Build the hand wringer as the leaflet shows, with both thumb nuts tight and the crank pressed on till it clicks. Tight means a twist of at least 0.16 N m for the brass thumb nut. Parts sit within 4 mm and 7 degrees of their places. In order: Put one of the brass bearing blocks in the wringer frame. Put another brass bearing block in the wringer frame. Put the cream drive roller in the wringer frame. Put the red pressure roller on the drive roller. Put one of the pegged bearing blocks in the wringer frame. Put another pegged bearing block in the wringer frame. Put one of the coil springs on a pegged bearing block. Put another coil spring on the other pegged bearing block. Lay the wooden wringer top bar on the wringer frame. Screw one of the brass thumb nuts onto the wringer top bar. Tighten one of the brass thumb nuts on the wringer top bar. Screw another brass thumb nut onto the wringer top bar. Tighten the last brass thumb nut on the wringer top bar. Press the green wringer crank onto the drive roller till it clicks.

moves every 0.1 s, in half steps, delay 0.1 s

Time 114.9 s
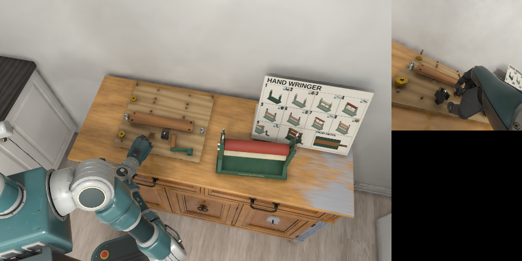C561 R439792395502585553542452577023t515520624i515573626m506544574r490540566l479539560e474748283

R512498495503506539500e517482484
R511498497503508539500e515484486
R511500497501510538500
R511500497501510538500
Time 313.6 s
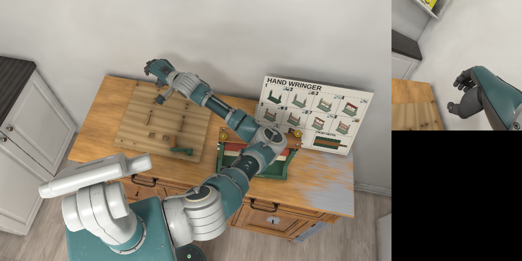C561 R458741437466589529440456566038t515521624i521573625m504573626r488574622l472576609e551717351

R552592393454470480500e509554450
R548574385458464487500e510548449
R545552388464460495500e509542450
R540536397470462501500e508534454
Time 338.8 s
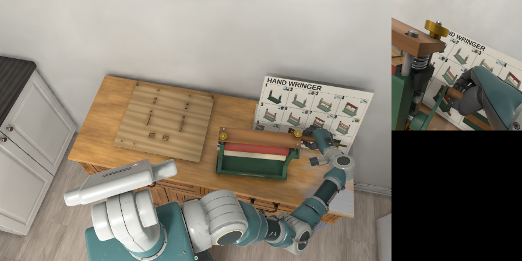C561 R607781397471585544504455589019t516530624i520564625m504563625r488561621l472560610e566742296

hold
hold
R500498500t502533486i500482494m500492497r500496499
R497502501500500500500t500525491i500487496m500494498r500497499
R497504501t499518494i500490497m500496498r500498499
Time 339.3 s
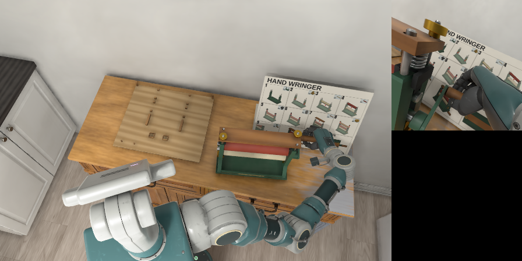C561 R607781397471585544504455589019t516530624i520564625m504563625r488562621l472560610e566742297

R497508501t499514496i500492498m501497499
R497510501t498511497i500493498
R497516501t498509498i500494498m500498499r501498500
R498520499t498507499i500495499r501499500
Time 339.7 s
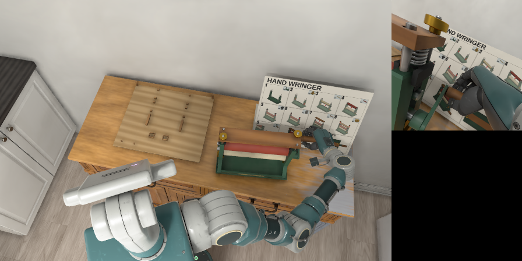C561 R607783397471585544504456589020t516529624i520565626m504564626r487562621l472561610e566742298

R498526499t498506499
R497532495t499505499i500495499
R497540491i500495499
R496546480t500504499
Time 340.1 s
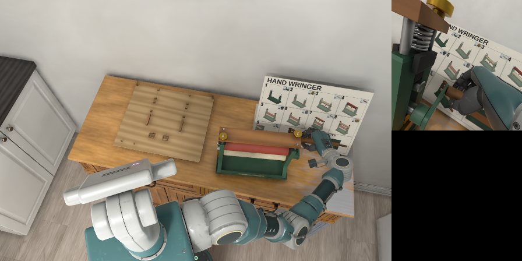C561 R607789398471585544504455589020t514529624i521566626m504564625r488562622l472561610e565743300

R494550471i500496499m500499500
R494550458r499500500
R491546447t501501500
R490536436t501501499
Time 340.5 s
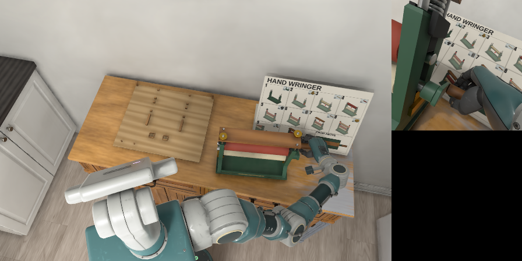C561 R607799393471585543504456590019t515533624i521569627m504565626r488562622l472562610e562745300

R489522434t501501500l501499499
R492510439i500496499
R493504454
R497502468
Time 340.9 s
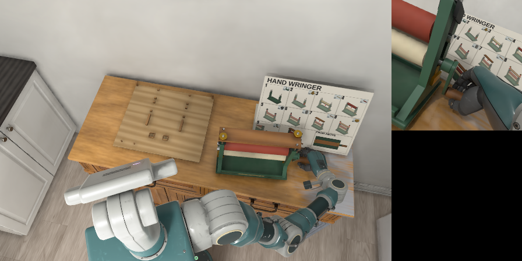C561 R605804381471585544504455589022t515529625i521566626m504565626r487563622l472561609e560747292

R496502478t500505499i500498500
R498500487
hold
hold
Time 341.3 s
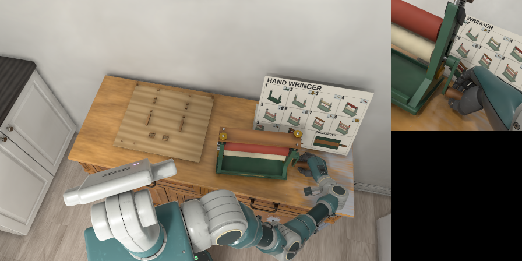C561 R605805378471585544504455589022t516529625i521567626m504566626r487564622l472561609e559747290

hold
R499500504497510495500
R501500511496518492500
R499500510498516493500t498504499
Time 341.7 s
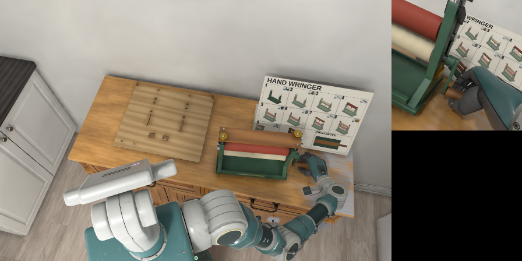C561 R606805379475586544508457590022t516529625i521566626m504565626r487564622l472561609e557749288

R501500504499508497500
hold
hold
R500498500
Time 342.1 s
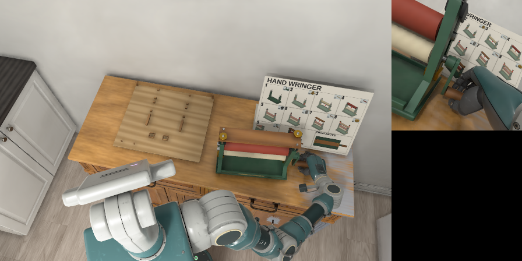C561 R606805379477587544510457590022t515528625i521566626m504565626r487564622l472561609e557749288

R498498499t499503500i500499500m500499500r500498499
Rt500501500i500500501m500501500r500500501
Rt500499500i500501500r500501500l500501500
Rt500498500i500502500m500502500r500502500l500502500
Rt500498500i500503499m500502500r500503499l500503500
Rt500497500i500503500m500503500r500503500l500504500
Rt500493499i500508499m500508499r500509500l499513500
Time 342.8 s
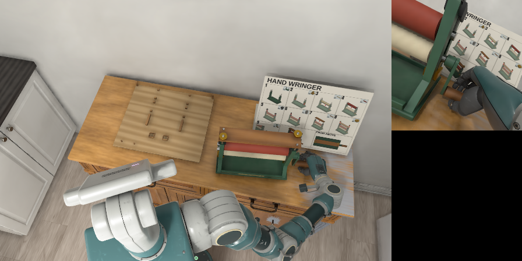C561 R606805379478587544511457590028t515525625i521569626m504568626r487567622l472564609e556749288

Rt500491499i500508499m500509499r500510500l500513501
Rt500494500l501511500
Rt500497500
hold
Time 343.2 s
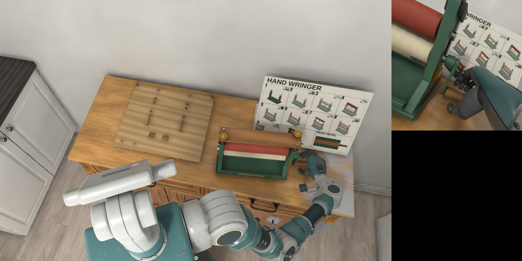C561 R606805379478587544511457590044t515517624i521577625m504577625r487577622l473578609e556749288

Rl500501500
R503492499
R513478498
R523458493e526480491
R529440482
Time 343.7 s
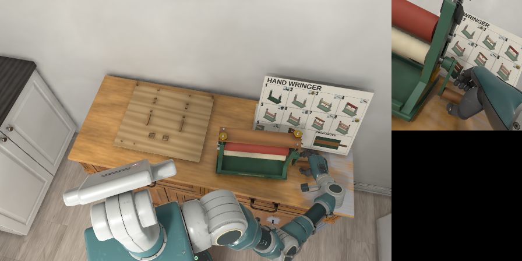C561 R608801379477587544511457590044t515517624i521577625m504577625r487577622l472579609e558748287

R529424467
R524414455
R520412450
R516414448
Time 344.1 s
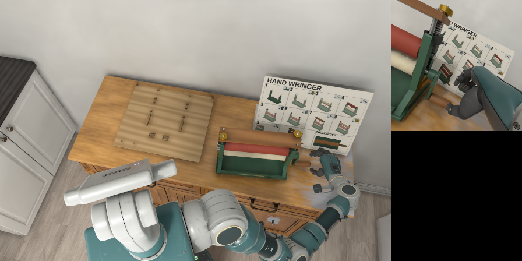C561 R614785371478587544511457590044t515517624i521577625m504577625r487577622l472579609e562743277

R512426454
R509440463
R505462476
R503480490
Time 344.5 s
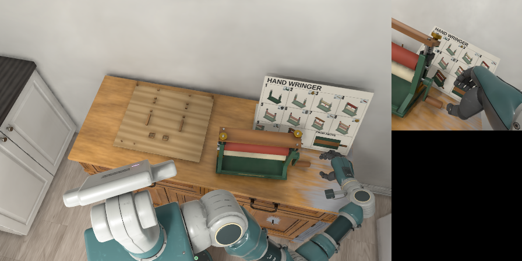C561 R617773363478587544511457590044t515517624i521577625m504577625r487577622l472579609e564739269

hold
hold
R496500501
R496500501
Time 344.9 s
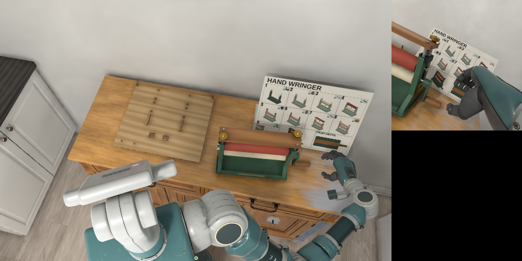C561 R617772363478587544511457590044t515517624i521577625m504577625r487577622l472579609e564739269

hold
hold
hold
hold
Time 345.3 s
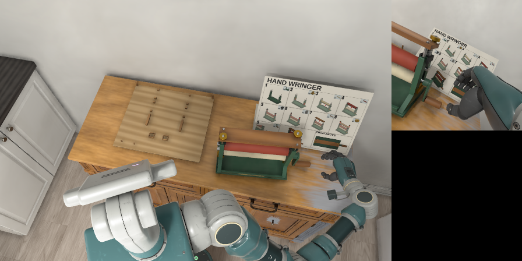C561 R617772363478587544511457590044t515517624i521577625m504577625r487577622l472579609e564739269

hold
hold
hold
hold
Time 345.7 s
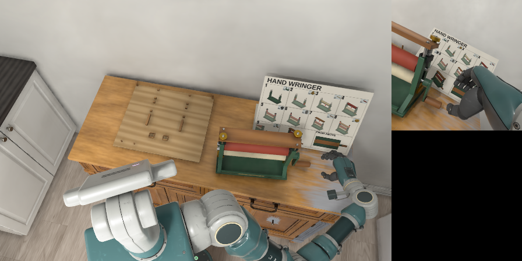C561 R617772363478587544511457590044t515517624i521577625m504577625r487577622l472579609e564739269

done
